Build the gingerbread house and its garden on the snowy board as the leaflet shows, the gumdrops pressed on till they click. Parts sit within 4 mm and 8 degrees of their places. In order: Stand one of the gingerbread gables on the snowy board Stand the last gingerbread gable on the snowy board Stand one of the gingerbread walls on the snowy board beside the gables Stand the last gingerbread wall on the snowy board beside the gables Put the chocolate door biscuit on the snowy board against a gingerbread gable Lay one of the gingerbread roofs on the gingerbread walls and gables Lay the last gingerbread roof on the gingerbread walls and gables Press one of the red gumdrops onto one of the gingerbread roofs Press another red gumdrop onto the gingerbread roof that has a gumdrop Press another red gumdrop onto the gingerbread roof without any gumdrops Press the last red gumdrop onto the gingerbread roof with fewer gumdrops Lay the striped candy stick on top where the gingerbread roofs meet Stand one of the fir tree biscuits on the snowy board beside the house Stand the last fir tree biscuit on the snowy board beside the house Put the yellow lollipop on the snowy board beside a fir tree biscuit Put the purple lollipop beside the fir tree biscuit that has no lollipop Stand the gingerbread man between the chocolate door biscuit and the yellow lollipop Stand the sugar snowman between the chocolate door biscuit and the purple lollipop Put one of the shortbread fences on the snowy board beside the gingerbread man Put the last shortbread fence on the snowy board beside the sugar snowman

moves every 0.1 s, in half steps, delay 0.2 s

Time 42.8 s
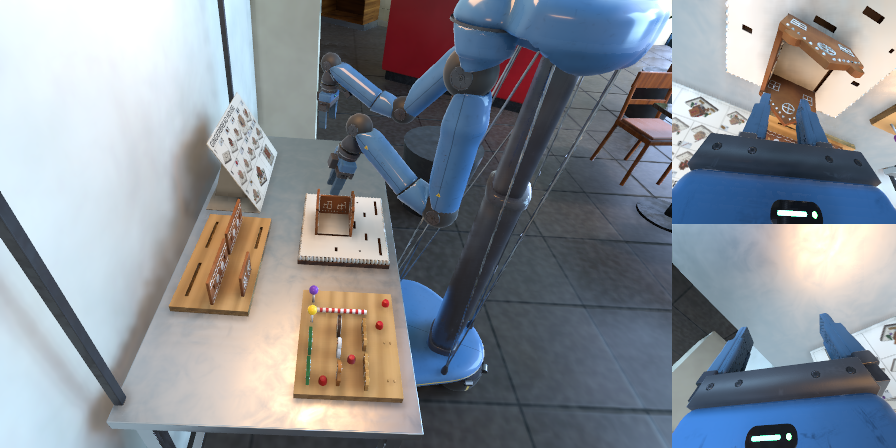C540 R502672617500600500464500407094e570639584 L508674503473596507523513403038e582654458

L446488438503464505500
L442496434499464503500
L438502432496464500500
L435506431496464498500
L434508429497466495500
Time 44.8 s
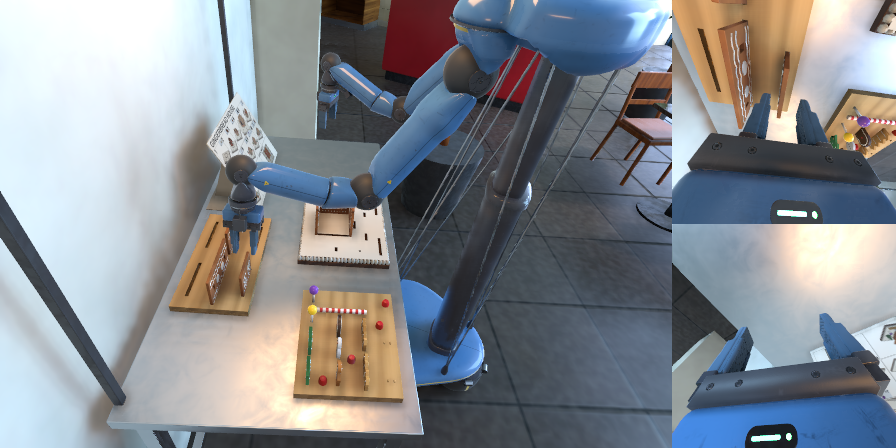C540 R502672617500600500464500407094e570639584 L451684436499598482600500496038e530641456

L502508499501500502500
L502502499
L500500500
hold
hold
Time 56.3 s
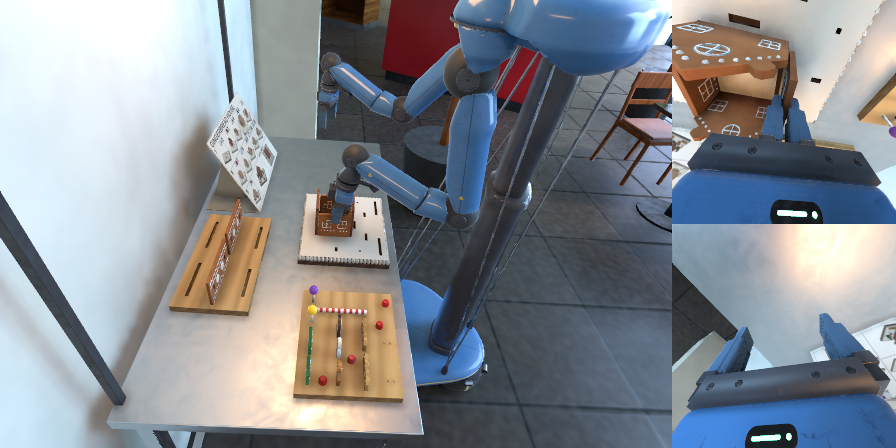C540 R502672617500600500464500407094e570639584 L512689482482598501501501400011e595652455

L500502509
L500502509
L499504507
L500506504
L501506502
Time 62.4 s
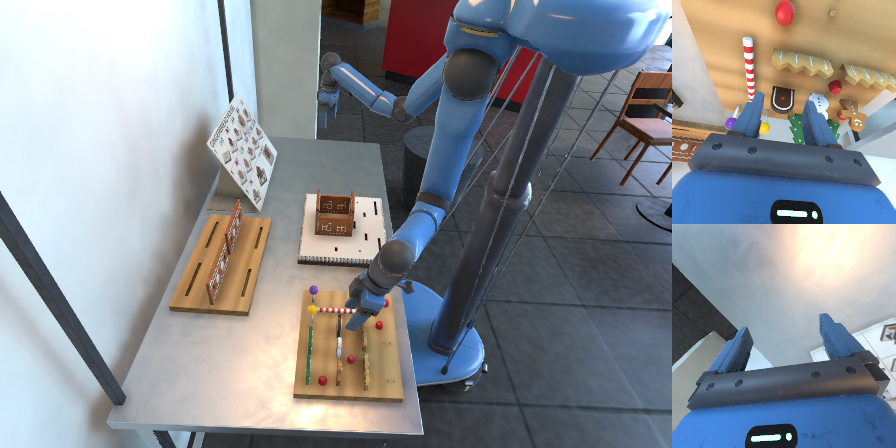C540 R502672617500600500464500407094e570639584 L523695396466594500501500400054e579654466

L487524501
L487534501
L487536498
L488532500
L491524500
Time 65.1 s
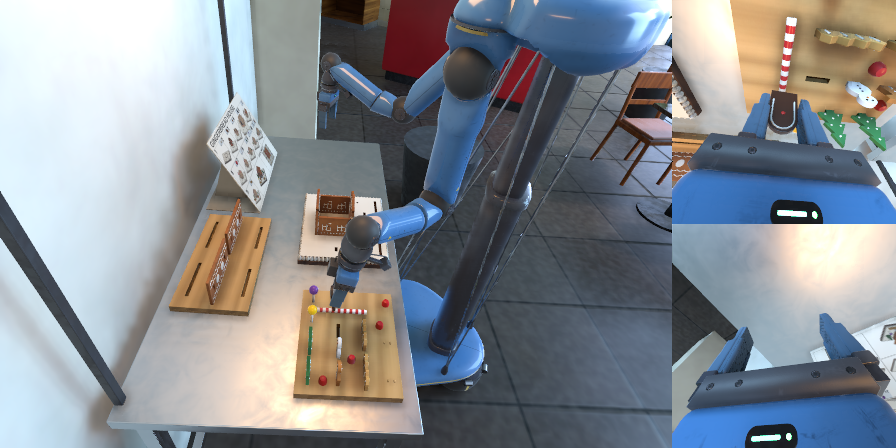C540 R502672617500600500464500407094e570639584 L513694413484599498493497400039e581654466

L500498590477506476500
L508498595475504484500
L515498595477504492500
L527500595484506500500
L537500594492506507500
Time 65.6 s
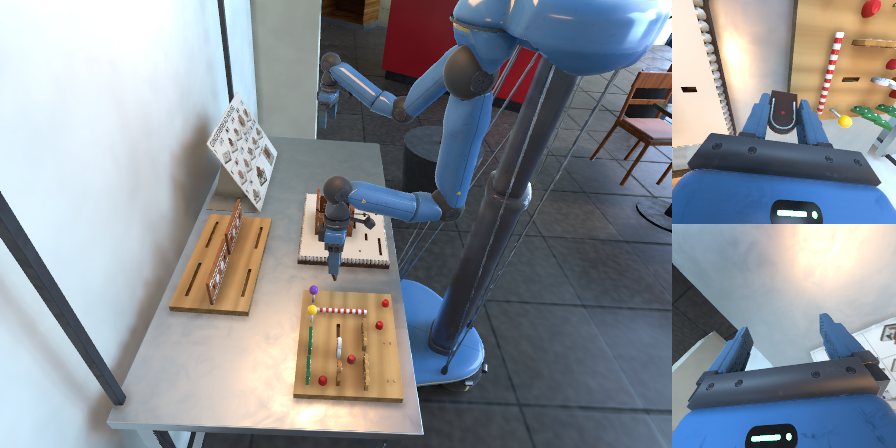C540 R502672617500600500464500407094e570639584 L513693438504597475486476404039e587653464

L548500592501504511500
L555498588509504511500
L560496585514502513500
L562494584520500514500
L551492586524496518500
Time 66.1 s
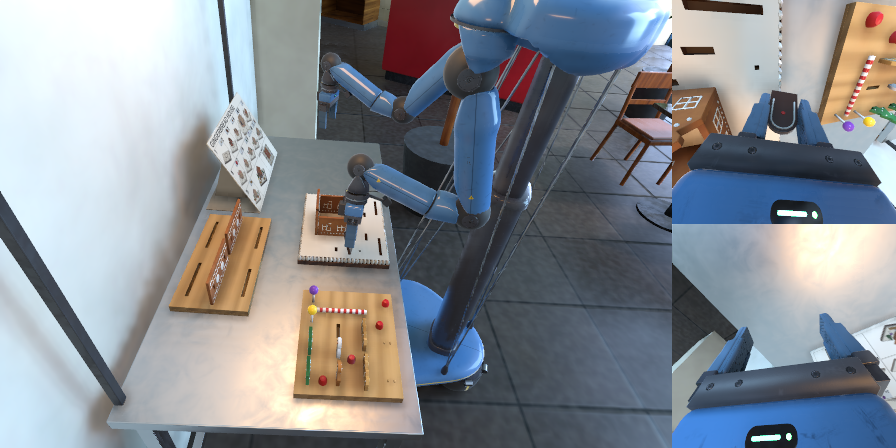C540 R502672617500600500464500407094e570639584 L526693464495596472484472405039e601650454

L535492586525494520500
L515496586524492521500
L496502585523488524500
L486508580522488522500
L480514566519492517500
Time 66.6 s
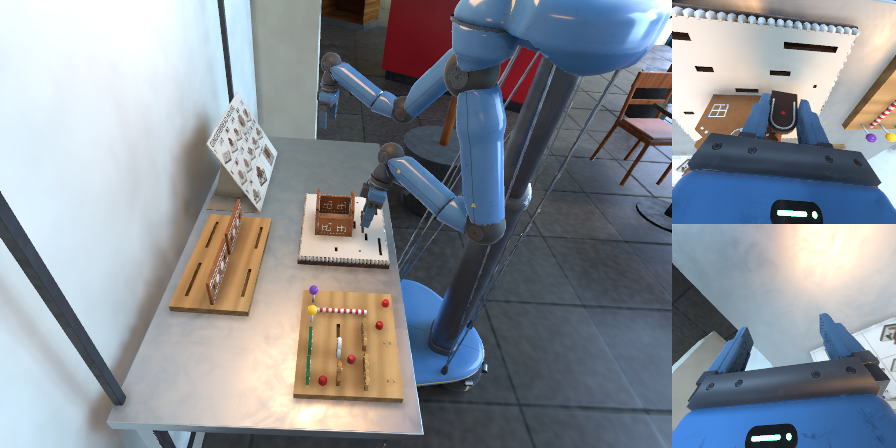C540 R502672617500600500464500407094e570639584 L535691487476597490494489401039e603646435

L484520544511496512500
L491524521506498506500
L495522507
L497516502
L498510501
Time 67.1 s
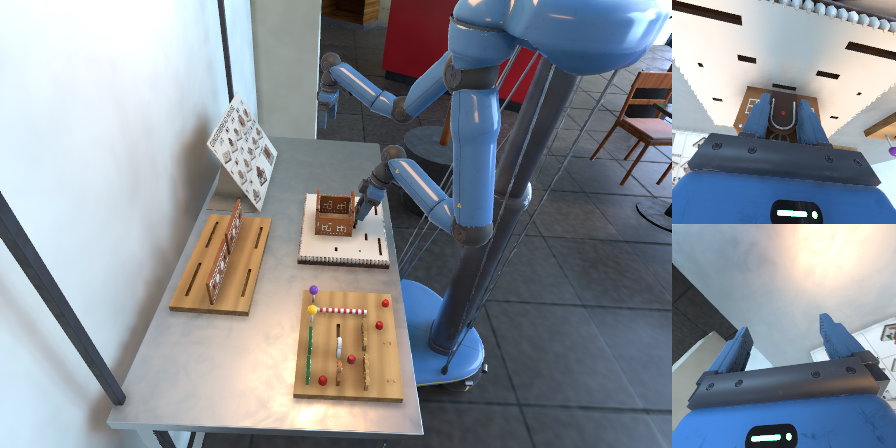C540 R502672617500600500464500407094e570639584 L532696500466594499500499400039e595647433

hold
L500500500
hold
hold
L500502500
L499504498
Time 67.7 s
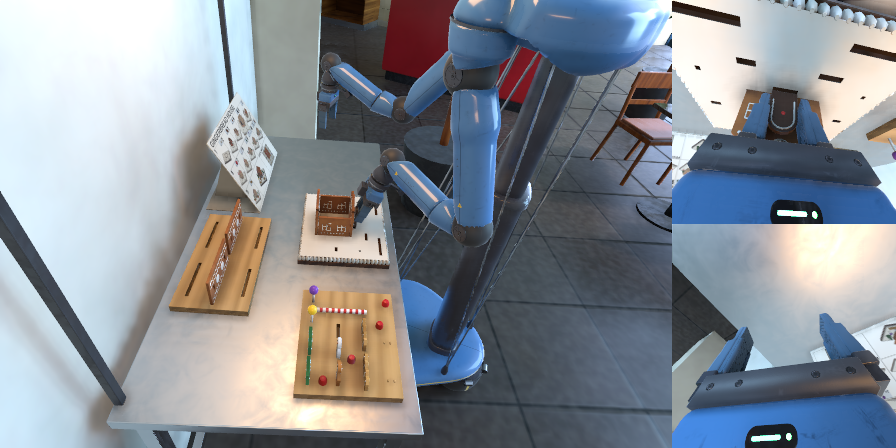C540 R502672617500600500464500407094e570639584 L531698500466594500500500400039e596647433

L499508498
L499510498
L500510500
L500510500
L500510500
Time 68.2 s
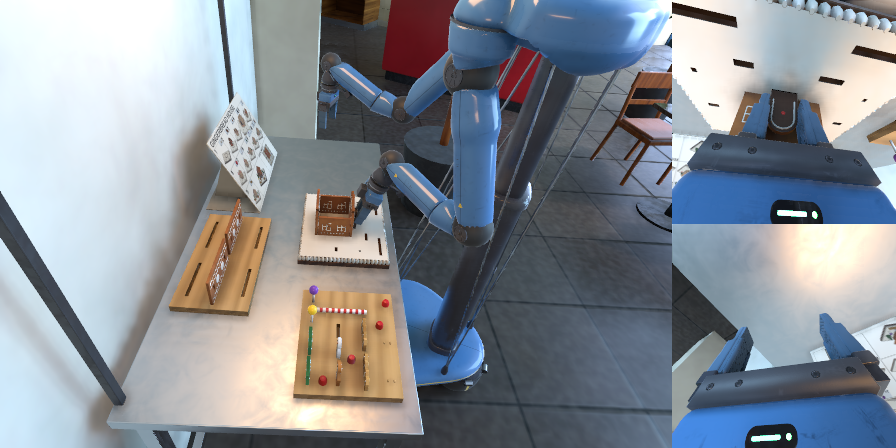C540 R502672617500600500464500407094e570639584 L531700500466594500500500400039e596647433

L500510500
L500510500
L500508500
L500506500
hold
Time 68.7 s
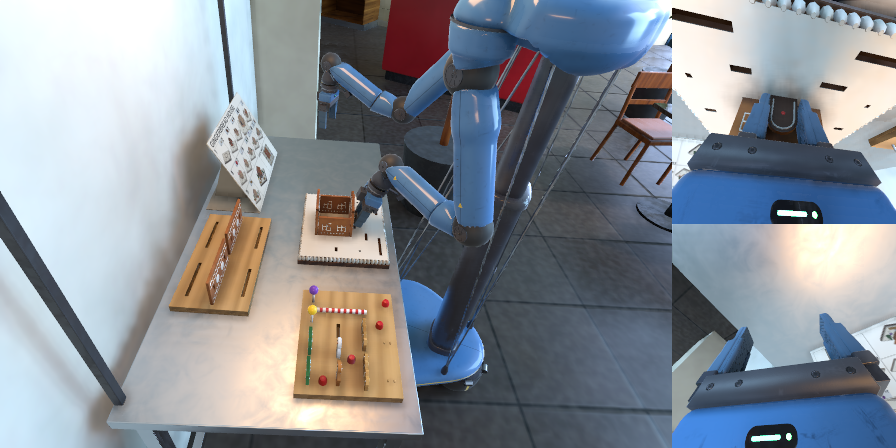C540 R502672617500600500464500407094e570639584 L531703500466594500500500400039e596647433

hold
L502500499500500500514
L502500499500500500513
L500500500
hold
hold
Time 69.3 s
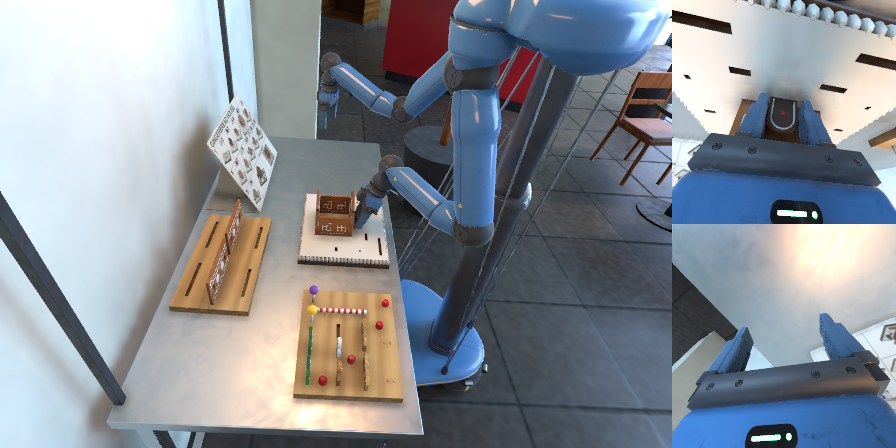C540 R502672617500600500464500407094e570639584 L531703499465594500500500400051e596647433

L503492501
L507480501
L513468499
L516458500
L516450500
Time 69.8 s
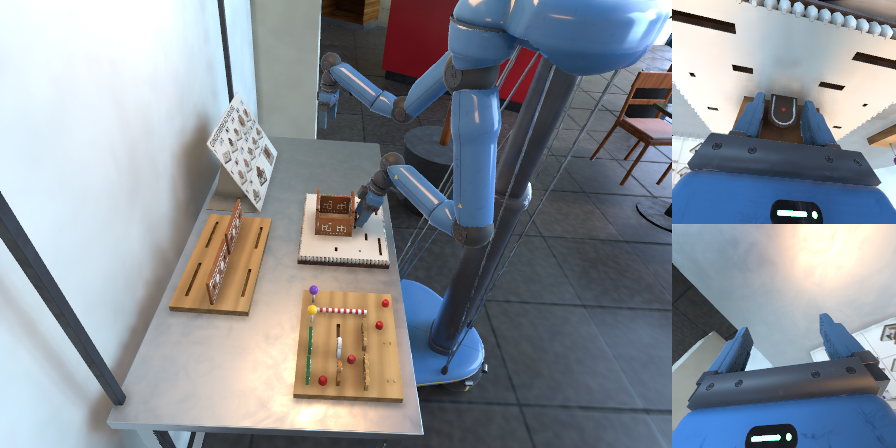C540 R502672617500600500464500407094e570639584 L532700500465594500500500400052e596647433

L518444503
L515430510498506504500
L507418521497512506486
L491418537494518510500
L476426551493524511500
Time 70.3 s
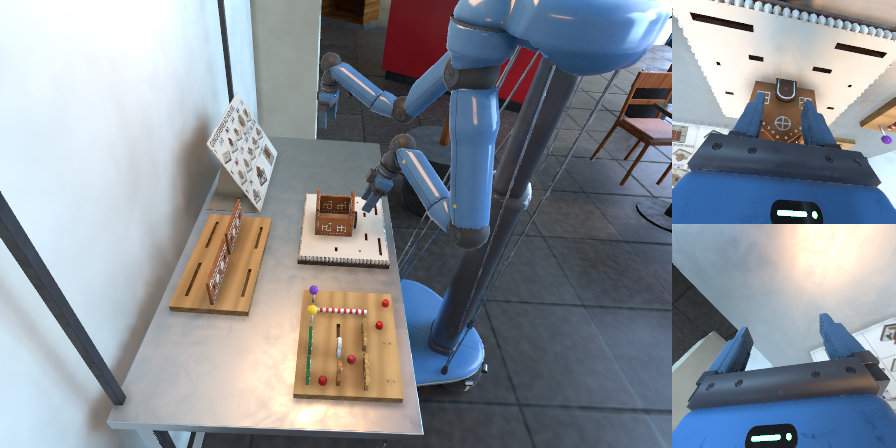C540 R502672617500600500464500407094e570639584 L536684501463593500497499400052e592647430

L460440555490528510500
L446454554489532509500
L434470538490534506500
L423482519492534502500
L416494497492532498500
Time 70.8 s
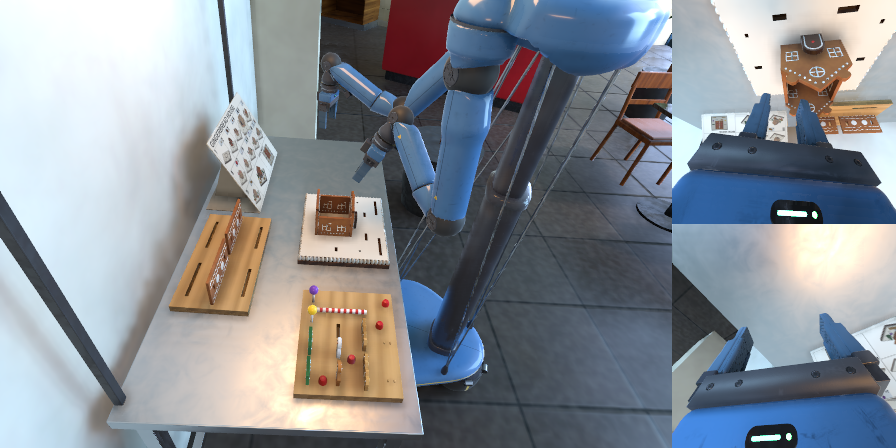C540 R502672617500600500464500407094e570639584 L526667515456590504471490405038e583653447

L408502481493532495500
L408510467494532494500
L408516460496530493500
L412520458496528493500
L413520457493528492500
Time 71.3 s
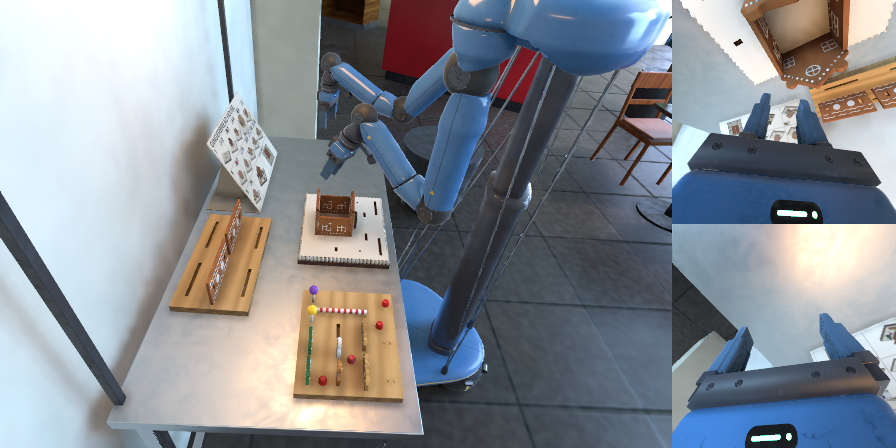C540 R502672617500600500464500407094e570639584 L502667511462592511443486419038e578654460

L412520458491528492500
L412518458490530490500
L413516460489530485500
L414514462489530485500
L417510464489530488500
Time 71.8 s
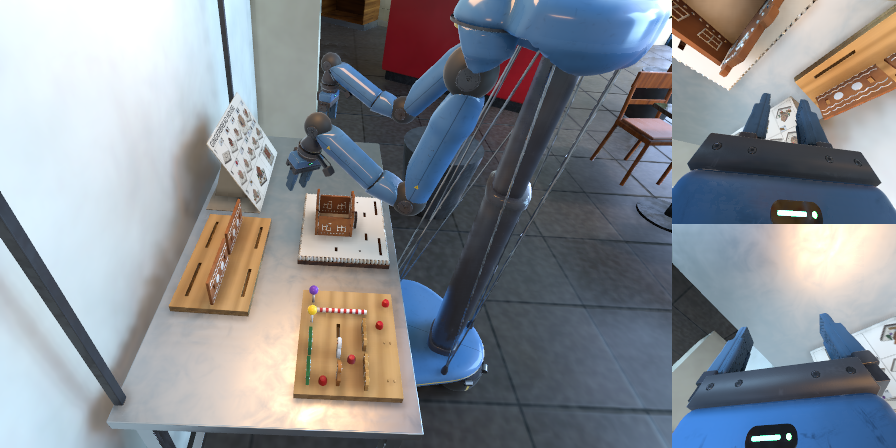C540 R502672617500600500464500407094e570639584 L477672500475596513421487440038e562653468

L418508466489530488500
L421506467489530488500
L423506466490532490500
L424508467491532492500
L427510468491532492500
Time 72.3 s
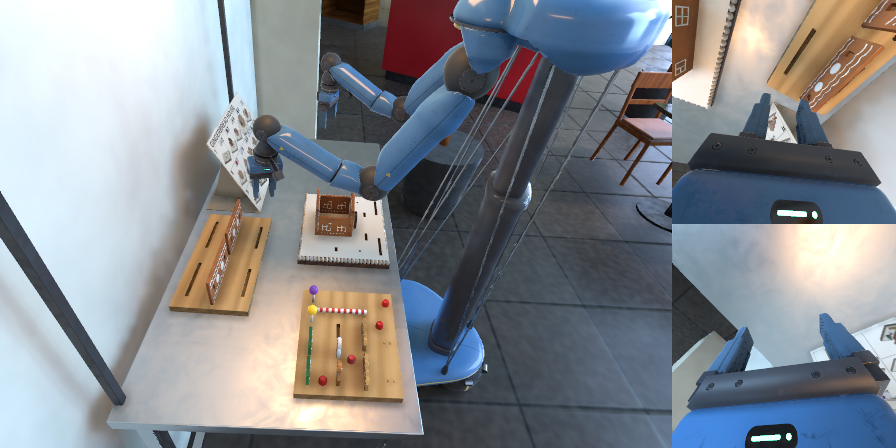C540 R502672617500600500464500407094e570639584 L454675490491599508406494467038e536644471

L436516468492532493500
L444520470493530495500
L459526477494522497500
L475528484495516499500
L489526493
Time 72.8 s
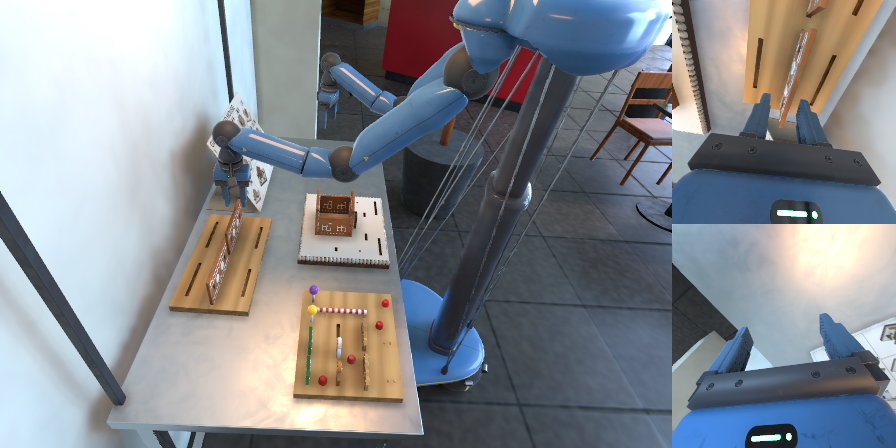C540 R502672617500600500464500407094e570639584 L435679482500600502400500497038e515630470

L497520499
L501512502
hold
hold
L500500500
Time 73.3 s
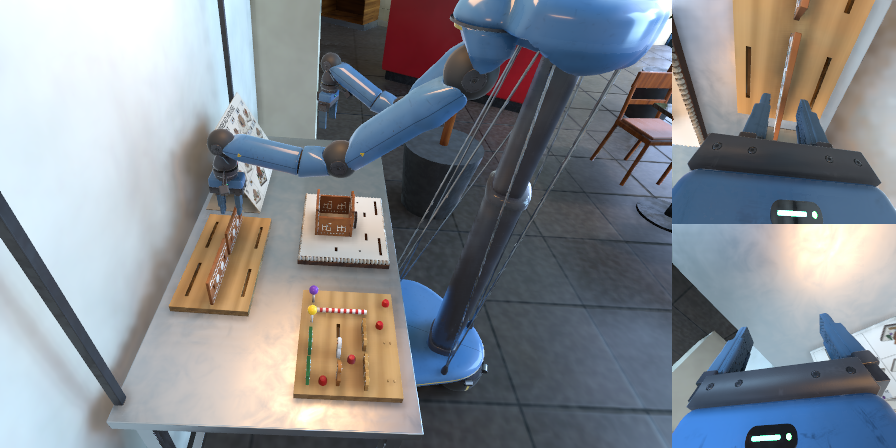C540 R502672617500600500464500407094e570639584 L433685480501600500400501502038e512626470

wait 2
L501506502500502500500
L501512502
L501522502
L500530500
L502532499
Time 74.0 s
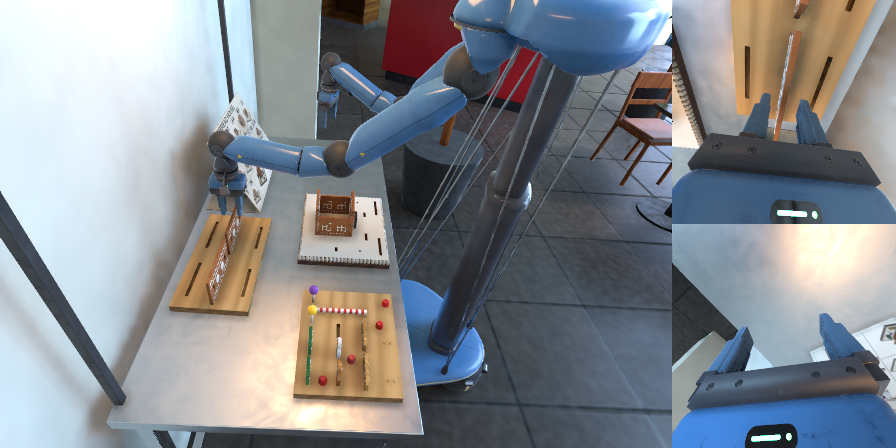C540 R502672617500600500464500407094e570639584 L433687481501600500400501502038e512626470

L502526499
L500520500
L500512500499500503500
L500506500
L500502500500500500500
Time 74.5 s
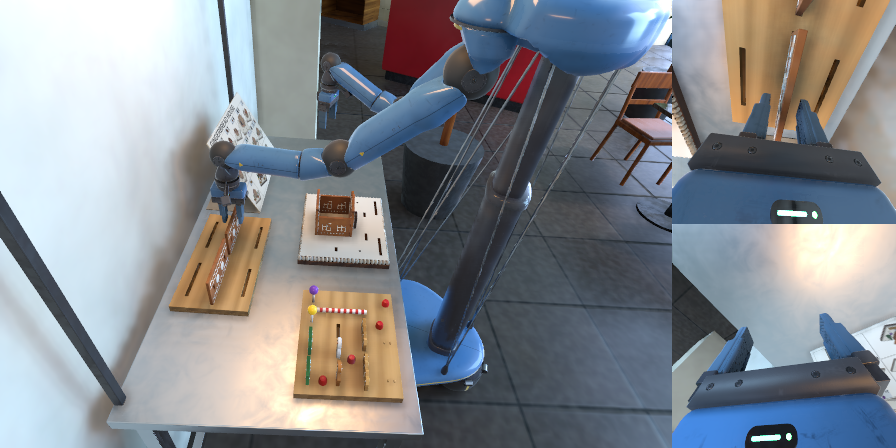C540 R502672617500600500464500407094e570639584 L433694481501600500400501502038e511626470

hold
L500498500500500500462
hold
hold
hold
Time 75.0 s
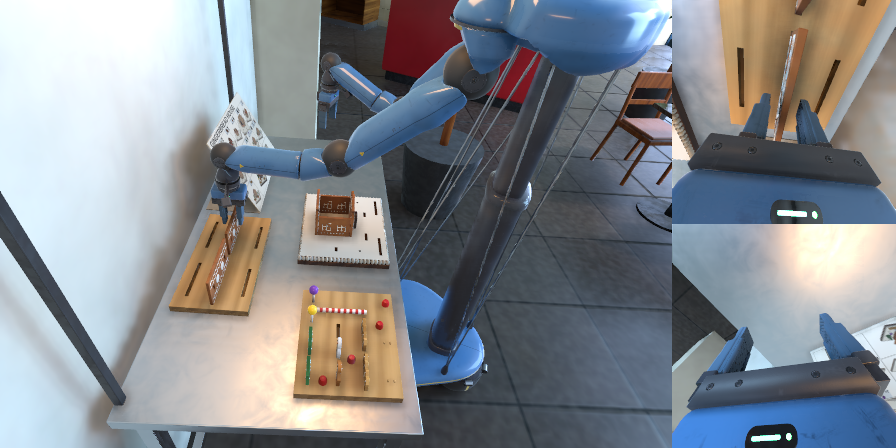C540 R502672617500600500464500407094e570639584 L433695481500600500400500502038e512626470

hold
hold
L502498499
L502490499
L500480500
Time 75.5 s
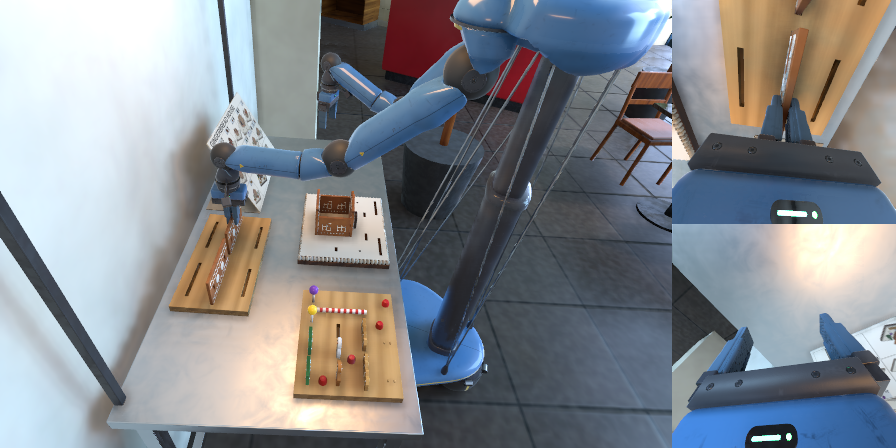C540 R502672617500600500464500407094e570639584 L433695481500600500400500502011e512626470

L501472502
L503464501500498500500
L507454505502492503500
L512448509501484506500
L522450515502476508500
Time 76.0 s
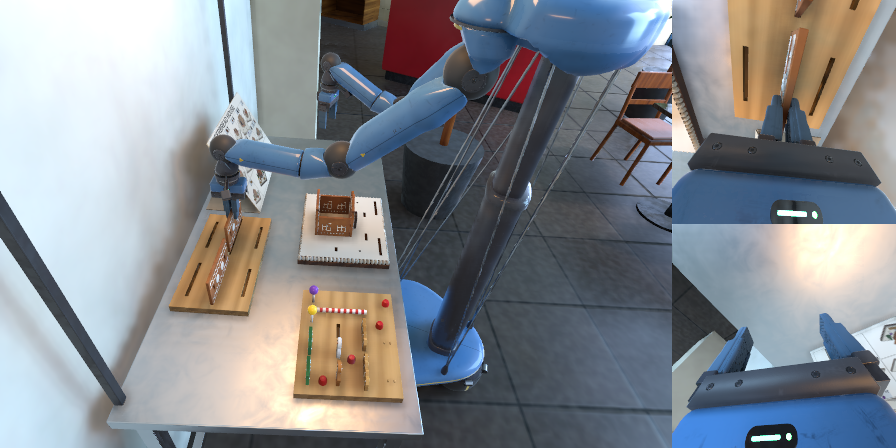C540 R502672617500600500464500407094e570639584 L433688481499600500400499501011e513627470

L531456517506470510500
L536460519510468510500
L540462518512468509500
L542466517514468508500
L545466518516470507500
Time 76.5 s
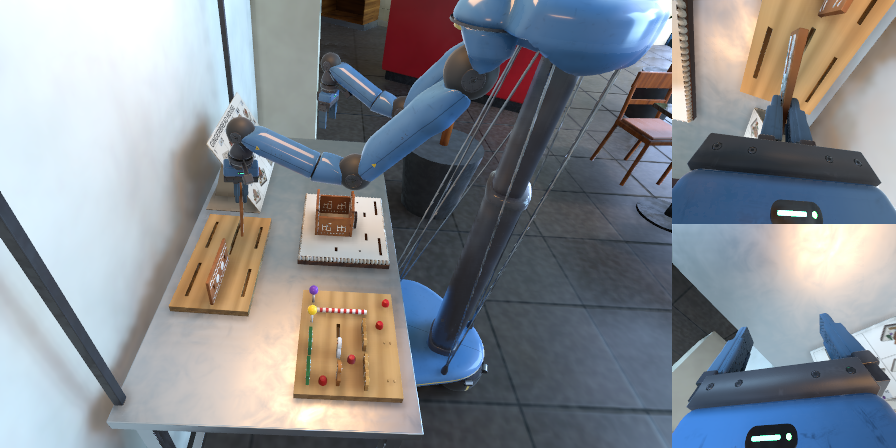C540 R502672617500600500464500407094e570639584 L441675485489599505404491475011e522636470

L549466521520472507500
L551466524525476507500
L552464526526478506500
L553462528530480504500
L554462529532484503500
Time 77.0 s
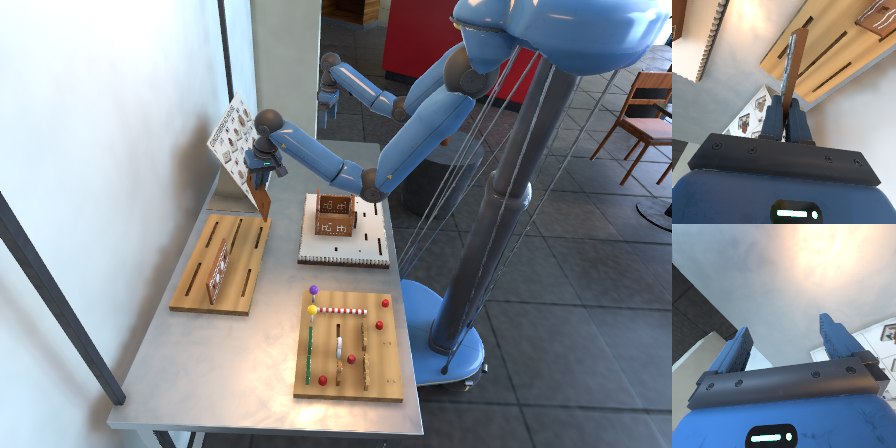C540 R502672617500600500464500407094e570639584 L454666491479596519415492448011e536644469

L555464531532484500500
L557464532533484497500
L558466534532484496500
L558472534527482491500
L557478532524478486500
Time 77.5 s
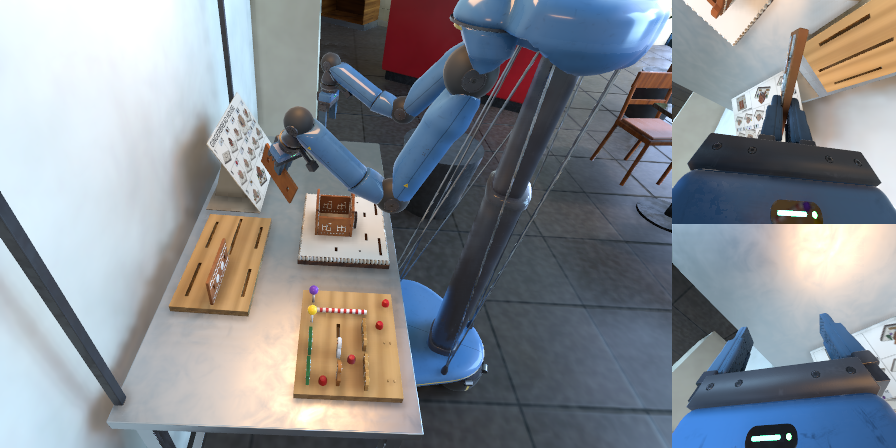C540 R502672617500600500464500407094e570639584 L470655499473587542425509434011e549650466

L555486528521476484500
L551492524517476481500
L549498521513476479500
L547504517512474477500
L545510514512474477500
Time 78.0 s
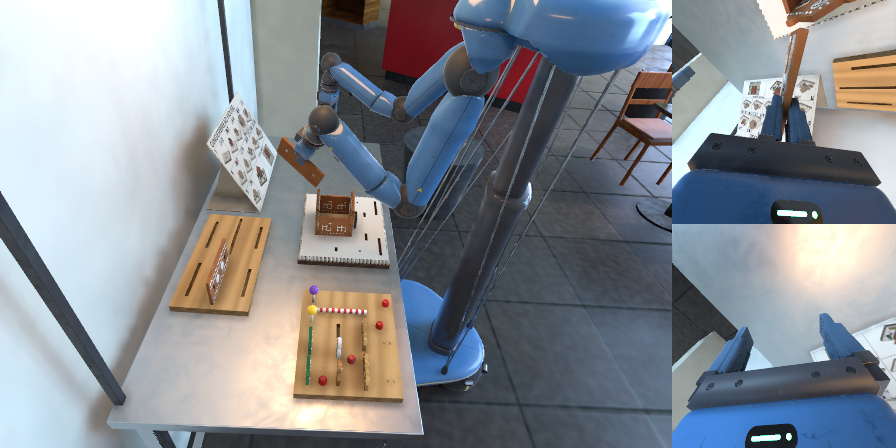C540 R502672617500600500464500407094e570639584 L485651507475581553445533423011e561653465

L545514514509476476500
L545520514511480475500
L544528512513482474500
L544536509516486472500
L544540509518490471500
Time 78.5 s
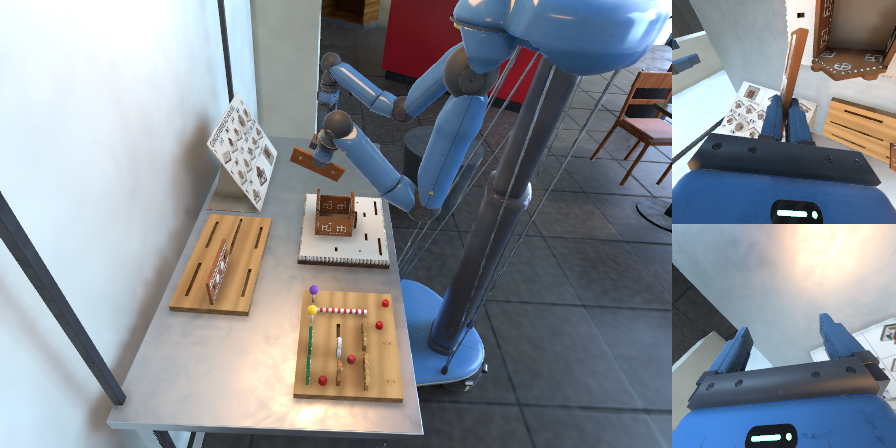C540 R502672617500600500464500407094e570639584 L498655511481581556473551418011e571654463

L541540507522494474500
L539540503525498474500
L531538498523498480500
L524534493520498486500
L516530488514498492500
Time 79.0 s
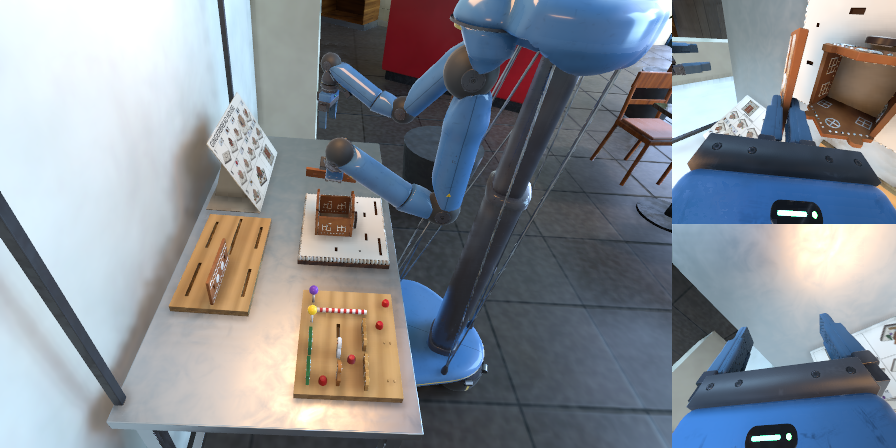C540 R502672617500600500464500407094e570639584 L509667513497571570495570429011e584654461

L507526484509498495500
L503520485
L500514488
hold
L501502497
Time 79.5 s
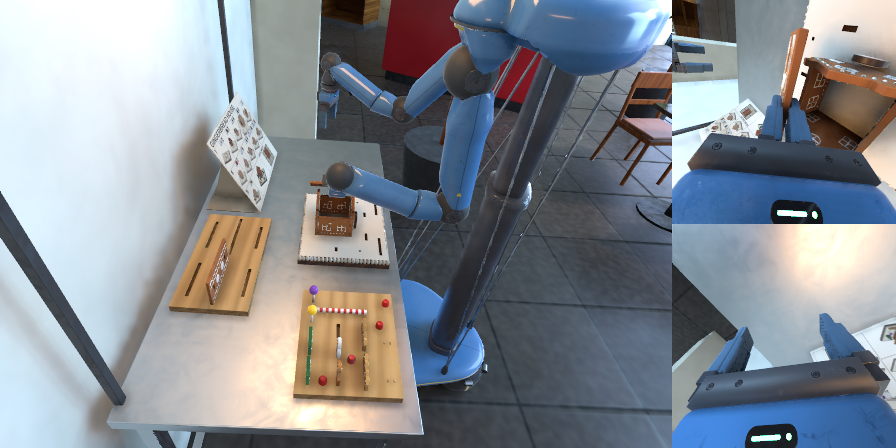C540 R502672617500600500464500407094e570639584 L512674509500564577500577436011e590653461

hold
hold
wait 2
L501500497502500499500
L501504495
L502506492
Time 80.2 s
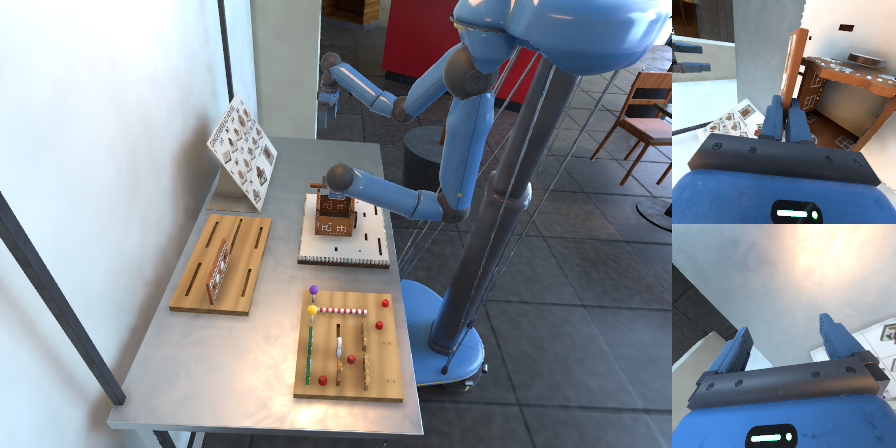C540 R502672617500600500464500407094e570639584 L512675509500564577500577436011e590653461

L501506493
L501506493
L501508493
L501508493
L499506494
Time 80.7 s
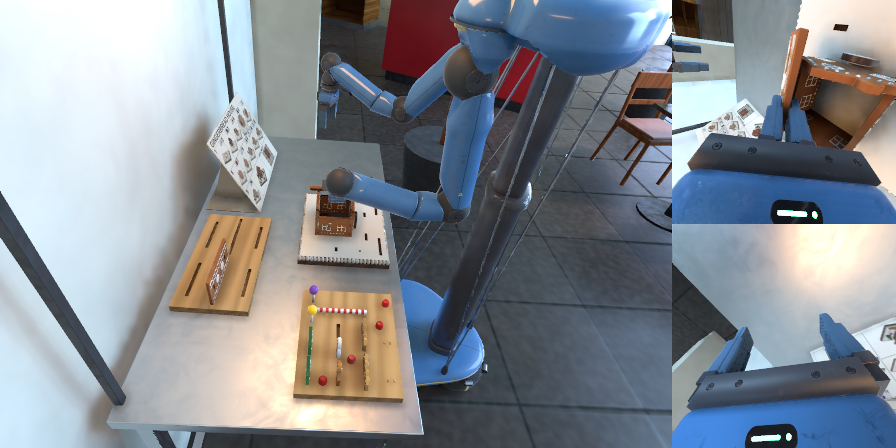C540 R502672617500600500464500407094e570639584 L512677507500564577500577436011e591653462

L501504495
L501502495
L501502497
hold
hold
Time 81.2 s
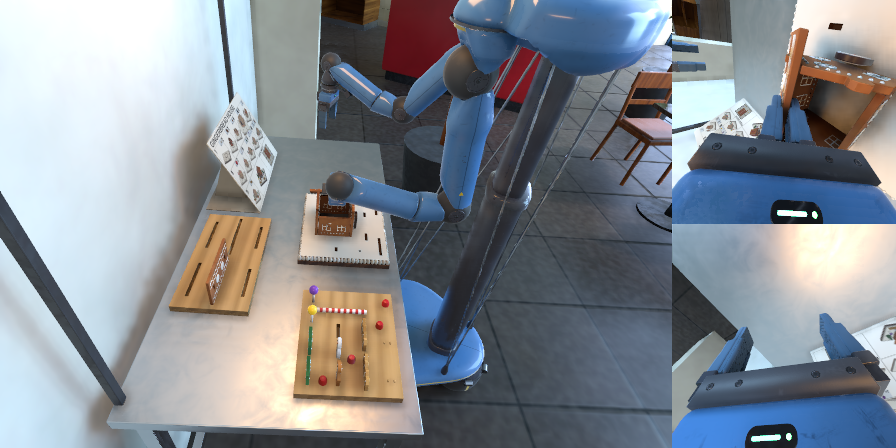C540 R502672617500600500464500407094e570639584 L512678505500564577500577436011e591653462

L500498500500500500514
L499498498500500500509
hold
hold
hold
hold
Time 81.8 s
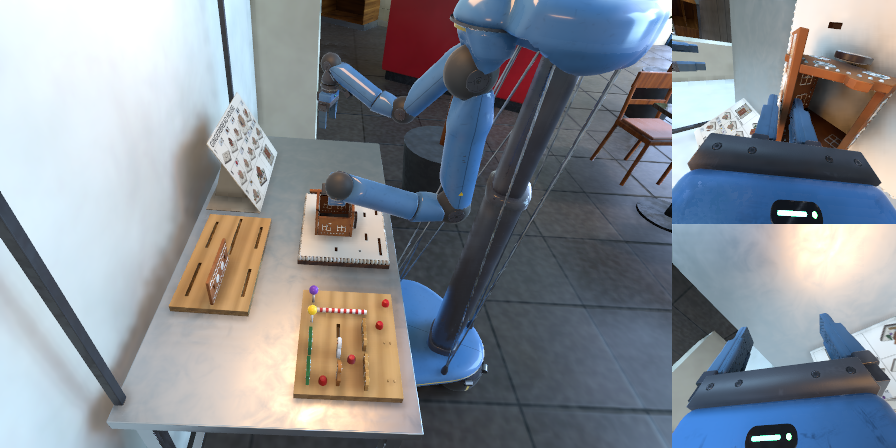C540 R502672617500600500464500407094e570639584 L512678505500564577500577436020e591653462

hold
L501494495
L501488486
L501480474
L500470468
L493464472498500501500
L486462483495498503500
